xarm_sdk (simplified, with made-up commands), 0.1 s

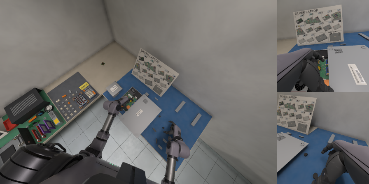R 299 -217 867, 11 44 -89, 94 -33 -5, 57, tips 15 -3 125, 25 95 126, 5 44 74, -11 40 66, -27 38 60. L 376 161 866, -8 -44 -89, -99 9 4, 57, tips 15 2 124, 25 -95 126, 5 -44 74, -11 -40 66, -27 -38 59. Base. Head 19 69. Camera 213 18 1710, 34 12 -93, 32 -95 0
right.set_servo_cartesian([299.3, -216.8, 867.0, -176.6, -26.9, 69.2])
right.set_gripper_position(503)
right.move_thumb(14.9, -2.6, 124.9)
right.move_index(24.9, 94.9, 125.8)
right.move_middle(5.0, 43.5, 74.1)
right.move_ring(-11.3, 40.2, 65.9)
right.move_little(-27.1, 37.8, 59.6)
left.set_servo_cartesian([376.4, 161.2, 866.0, 177.3, -26.5, -94.1])
left.set_gripper_position(501)
left.move_thumb(14.9, 2.5, 124.0)
left.move_index(24.9, -94.6, 125.7)
left.move_middle(5.0, -43.5, 74.3)
left.move_ring(-11.3, -40.2, 65.8)
left.move_little(-27.1, -37.7, 59.0)
base.move(0.0, 0.0, 0.0)
head.move(18.8, 68.7)

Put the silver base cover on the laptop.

right.set_servo_cartesian([300.4, -217.6, 867.2, -176.8, -26.8, 69.2])
right.set_gripper_position(505)
right.move_thumb(14.8, -2.6, 124.8)
right.move_index(24.7, 95.1, 125.7)
right.move_middle(5.0, 43.4, 73.9)
right.move_ring(-11.4, 40.4, 65.8)
right.move_little(-27.1, 38.0, 59.3)
left.set_servo_cartesian([377.1, 160.3, 866.4, 177.4, -26.7, -94.1])
left.set_gripper_position(502)
left.move_index(25.1, -94.6, 125.7)
left.move_middle(5.0, -43.5, 74.4)
left.move_ring(-11.5, -40.2, 65.9)
left.move_little(-27.3, -37.6, 59.1)
base.move(1.1, 47.1, -7.2)
